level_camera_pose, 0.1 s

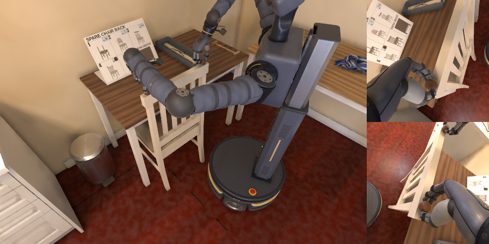R 93 672 1075, 18 98 9, -85 20 -49, 23, tips 14 27 124, 24 65 125, 6 65 125, -10 42 56, -22 42 51. L -193 671 827, -1 98 -20, 1 -20 -98, 23, tips 16 -27 124, 24 -66 125, 6 -65 124, -10 -43 56, -22 -42 51. Base. Camera 1641, -2 74 67, 100 2 0
R523668519518598509415520451023t500500500i500500500m500500500r500500500l500500500 L452668457499598480501480402023t500500500i500500500m500500500r500500500l500500500 B500500500

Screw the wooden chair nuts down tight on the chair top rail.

R523668518520598502403520490008t504519494i498491498m500493497l501500500 L452667457492598481462480410008t501481494i499508498m500506498r500501500
